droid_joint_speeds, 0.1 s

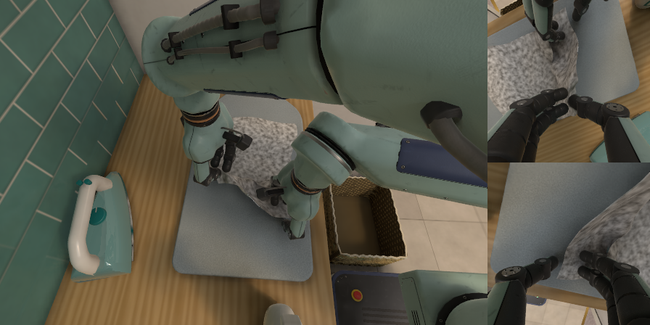R joints -73 87 -4 32 -27 86 35, 297 516 44, 2 13 -99, 98 20 5, 35, tips 0 -29 177, 15 28 178, -15 28 178. L joints 42 11 -10 96 -31 69 -85, 358 668 136, 0 0 -100, -94 34 0, 0, tips 0 11 174, 15 -10 176, -15 -11 177. Torso joints 530. Camera 97 571 604, 51 7 -86, 6 -100 -5

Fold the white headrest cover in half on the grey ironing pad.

[0.03, 0.01, 0.02, -0.04, 0.05, 0.04, 0.09, 0.75, 0.000, -0.015, -0.004, 0.000, 0.000, 0.000, 0.000, 0.015, -0.001, 0.00, 0.00, 0.00, 0.00, 0.00, 0.01, 0.00, 1.00, 0.000, 0.000, 0.000, 0.000, 0.000, 0.000, 0.000, 0.000, 0.000, 0.001]
